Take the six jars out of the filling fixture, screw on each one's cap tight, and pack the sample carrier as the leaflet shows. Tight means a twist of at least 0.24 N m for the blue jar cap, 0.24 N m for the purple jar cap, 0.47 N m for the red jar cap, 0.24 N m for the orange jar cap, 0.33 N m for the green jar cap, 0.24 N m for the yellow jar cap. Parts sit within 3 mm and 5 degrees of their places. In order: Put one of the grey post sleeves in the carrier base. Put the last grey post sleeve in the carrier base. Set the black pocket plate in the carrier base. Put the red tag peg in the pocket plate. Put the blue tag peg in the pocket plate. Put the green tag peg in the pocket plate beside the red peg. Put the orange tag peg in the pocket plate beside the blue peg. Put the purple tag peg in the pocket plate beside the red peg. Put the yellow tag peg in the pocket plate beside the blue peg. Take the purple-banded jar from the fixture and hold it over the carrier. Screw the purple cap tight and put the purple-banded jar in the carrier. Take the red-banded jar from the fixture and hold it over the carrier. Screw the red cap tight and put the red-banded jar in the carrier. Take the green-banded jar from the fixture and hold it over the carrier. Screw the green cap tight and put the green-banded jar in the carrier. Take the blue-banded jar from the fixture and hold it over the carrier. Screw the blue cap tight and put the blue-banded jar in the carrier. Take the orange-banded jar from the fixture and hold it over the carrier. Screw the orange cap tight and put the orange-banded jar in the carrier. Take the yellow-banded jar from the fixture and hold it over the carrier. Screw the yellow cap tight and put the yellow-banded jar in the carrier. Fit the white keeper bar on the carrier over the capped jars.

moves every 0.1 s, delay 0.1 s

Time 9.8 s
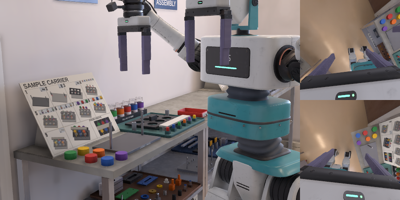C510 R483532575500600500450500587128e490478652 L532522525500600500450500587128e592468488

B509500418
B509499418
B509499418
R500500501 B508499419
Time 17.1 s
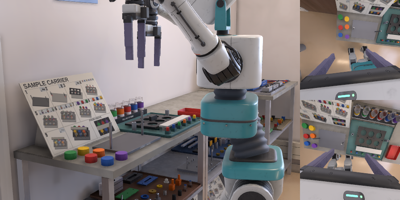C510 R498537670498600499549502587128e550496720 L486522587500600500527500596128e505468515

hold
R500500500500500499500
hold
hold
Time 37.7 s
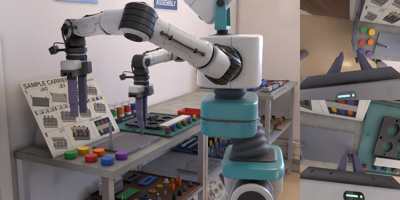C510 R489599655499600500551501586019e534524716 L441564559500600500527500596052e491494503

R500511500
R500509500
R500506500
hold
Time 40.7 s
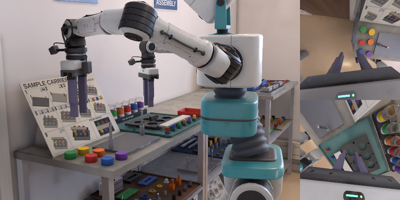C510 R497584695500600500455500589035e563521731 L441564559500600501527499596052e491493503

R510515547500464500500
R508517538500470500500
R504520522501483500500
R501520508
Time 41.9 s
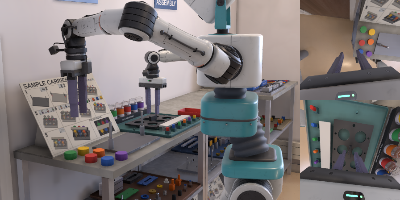C510 R501599716500600500414500551035e574526734 L441564559500600500527500596052e491493503

R500517500500500501500
R500510500
Re499498500
hold
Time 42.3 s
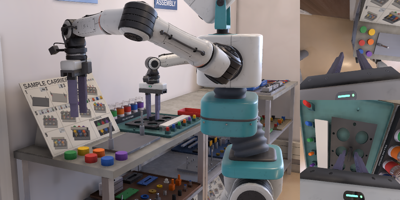C510 R501605716500600500414500551035e574528733 L441564559500600500527500596052e491493503

hold
R500500500500500500465
hold
hold
hold
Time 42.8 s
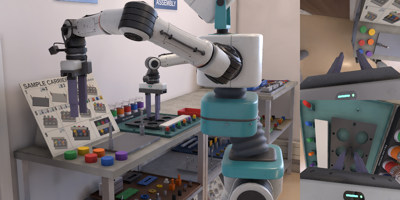C510 R501604716500600500414500551029e574527733 L441564559500600500527500596052e491493503

hold
hold
R500498500
R500486498
R498472494
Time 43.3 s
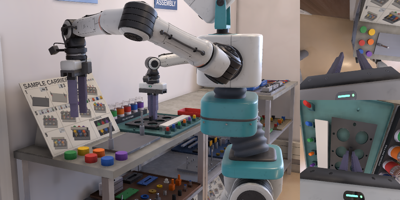C510 R501604716500600500414500551012e574527733 L441564559500600500527500596052e491493503

R494464482
R490461470
R488462464e476486495
R488464462
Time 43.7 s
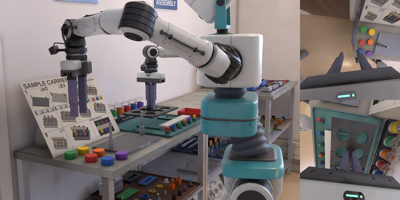C510 R498587705500600501414499551012e568523732 L441564559500600500527500596052e491493503

R488468460
R487473457
R485481454
R485489452
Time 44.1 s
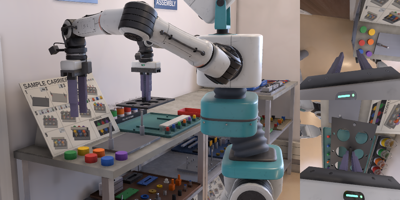C510 R492575687500600501414499551012e554518728 L441564559500600500527500596052e491493503

R484494451e464490481
R484497450
R484498450
R485498450
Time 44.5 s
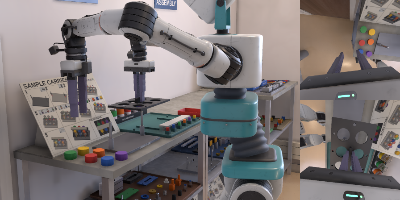C510 R485574665500600501414500551012e537515718 L441564559500600500527500596052e491493503

R484498451
R484498450e468495467
R485498450e470493464
R485499452e474496465
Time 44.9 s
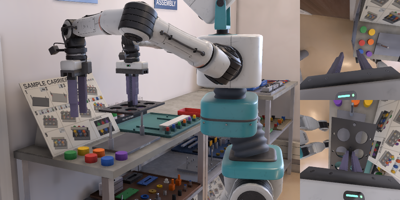C510 R478574643500600501414500551012e523513703 L440564559500600500527500596052e491493503

R488504463e480500471
R492509475e488505482
R496509488e495503492
R499505497
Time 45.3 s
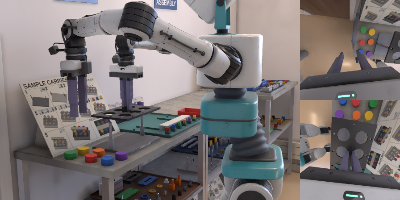C510 R475577631500600500414500551012e516514693 L441565559500600500527500596052e491493503

hold
hold
R500499500
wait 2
R500500500
hold
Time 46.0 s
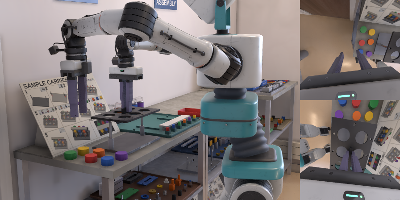C510 R475577631500600500414500551012e516514694 L441564559500600500527500596052e491493503

R500501500
R500503500
R500504500
R500504500
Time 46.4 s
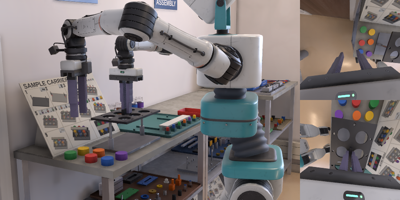C510 R475579631500600500414500551012e516514694 L441564559500600500527500596052e491493503

R500505500
R500505500
R500504500
hold
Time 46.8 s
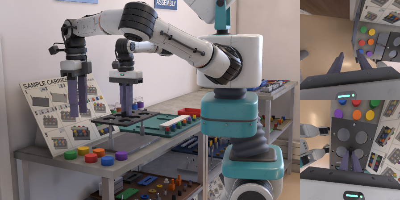C510 R474581631500600500414500551012e516516694 L441564559500600500527500596052e491493503

hold
hold
R500509500
R500519500
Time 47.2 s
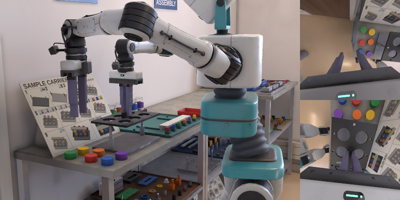C510 R474583631500600500414500551012e516517694 L441564559500600500527500596052e491493503

R500522500
R500518500
R501513500
R501510500
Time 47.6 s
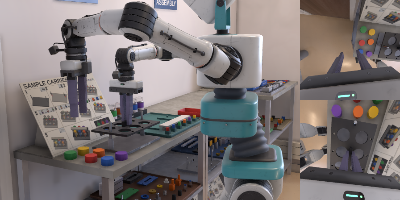C510 R475592631500600500414500551012e516521694 L441564559500600500527500596052e491493503

R500509500
R500508500
R500504500
hold
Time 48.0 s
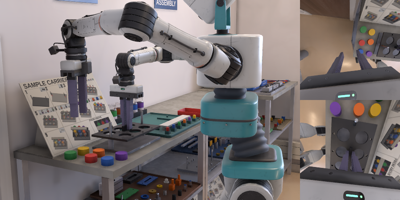C510 R475595631500600500414500551012e516523694 L441564559500600500527500596052e491493503

hold
R500501500500500500518
hold
hold
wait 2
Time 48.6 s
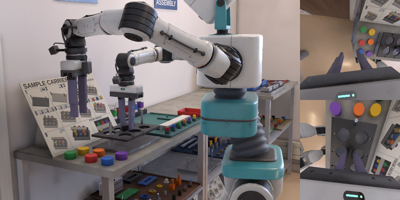C510 R475595631500600500414500551030e516523694 L441564559500600500527500596052e491493503

hold
R501492501
R503477502
R511468509499510500500e508480511
R524468520500527500500
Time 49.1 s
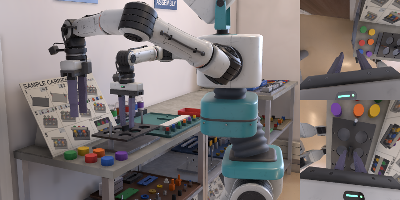C510 R475591632500600500414500551030e516521695 L440564559500600500527500596052e491493503

R534473528500539499500
R539478531500542499500
R540490532500542499500
R540507533500542499500
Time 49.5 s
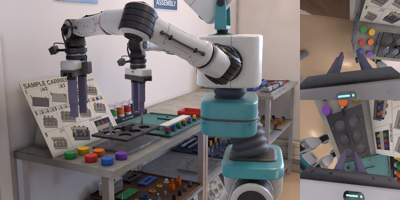C510 R488579642499600500449500586030e526514708 L441564559500600500527499596052e491493503

R539519532500542499500e538505533
R539525531500542499500e538508528
R537526530500541499500e540511526
R535527528500540499500
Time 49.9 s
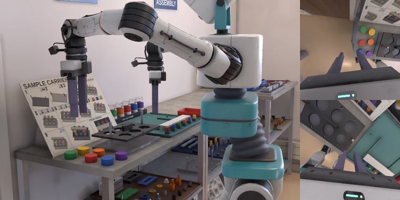C510 R505585656499600500510500600030e543516722 L441564559500600501527499596052e491493503

R527527521500530499500
R514526511500515499500
R505520504
hold
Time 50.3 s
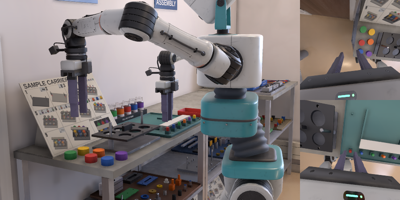C510 R516596665499600500551500586030e556522729 L441564559500600500527500596052e491493503

R500502500
hold
hold
hold
R500506500
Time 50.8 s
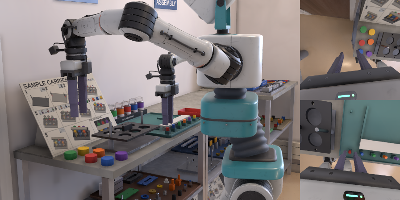C510 R517599665500600500551500586030e556523729 L441564559500600500527500596052e491493503

R500513499
R500515499
R499513500
R500508500
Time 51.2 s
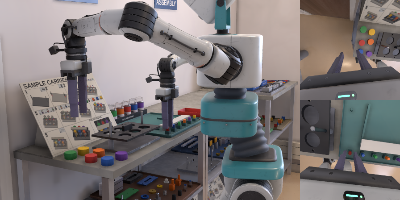C510 R516604665500600500551500586030e555526729 L441564559500600500527500596052e491493503

R500503500
hold
hold
R500500500500500500470
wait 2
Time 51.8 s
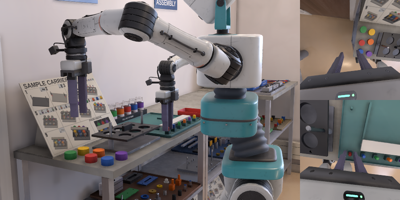C510 R516605665500600500551500586030e555526729 L441564559500600500527500596052e491493503

hold
hold
hold
R499492500
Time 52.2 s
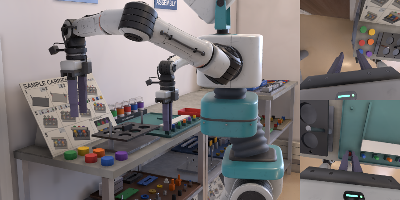C510 R516605665500600500551500586013e555526729 L441564559500600500527500596052e491493503

R498477499
R491465496e493482496
R480459491e483479492
R472458488e476480488
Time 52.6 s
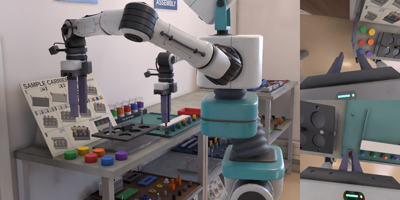C510 R514594664500600500551500586013e554522728 L441565559500600500527500596052e491494503

R468459486e473478484
R465464485
R461468483
R456479481
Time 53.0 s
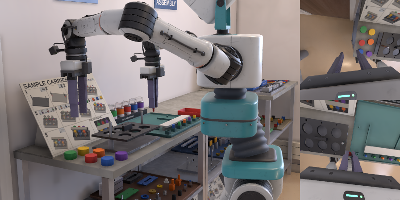C510 R499577658500600500551500586013e542513721 L441564559500600500527500596052e491493503

R453493480
R452506480
R452516481
R453523482
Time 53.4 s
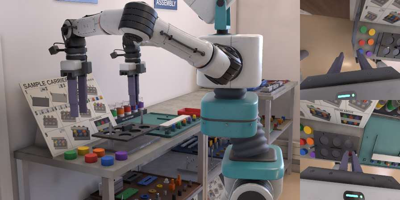C510 R476576648501600500551499586013e524512705 L441564559500600500527500596052e491493503

R455526482e475511468
R462527484e480510471
R473526489
R485521495
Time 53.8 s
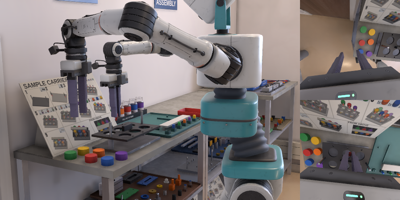C510 R461587641501600500551499586013e515517692 L441565559500600500527500596052e491493503

R494513499
hold
R500502500
hold
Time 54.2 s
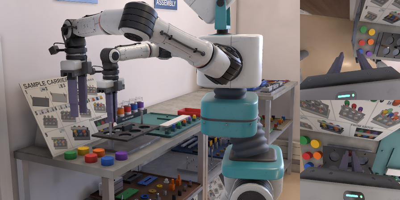C510 R459590641500600500551500586013e514519691 L441564559500600500527500596052e491493503

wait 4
R500501500
R500502500
R500504500
R500506500
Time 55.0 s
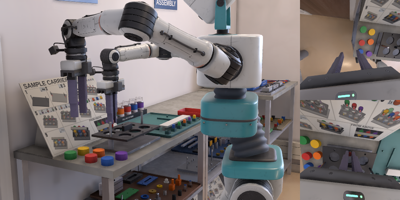C510 R459591641500600500551500586013e514519691 L441564559500600500527500596052e491493503

R500506500
R500506500
R500506500
R500505500
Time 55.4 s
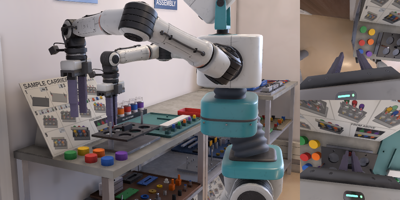C510 R459594641500600500551500586013e514521691 L441564559500600500527500596052e491493503

R500503500
R500502500
hold
hold
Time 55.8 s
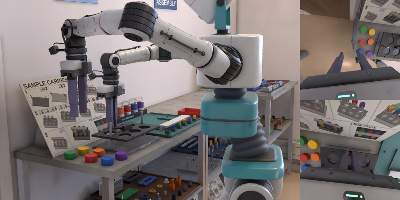C510 R459595641500600500551500586013e514521691 L441564559500600500527500596052e491493503

hold
R500500500500500500517
hold
hold
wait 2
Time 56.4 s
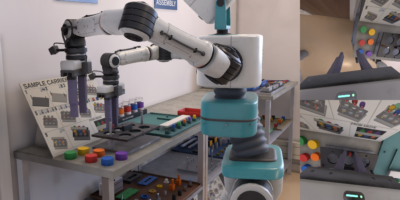C510 R459595641500600500551500586030e514521691 L441564559500600500527500596052e491493503

hold
R502492501
R504479503
R513471508
R527471515
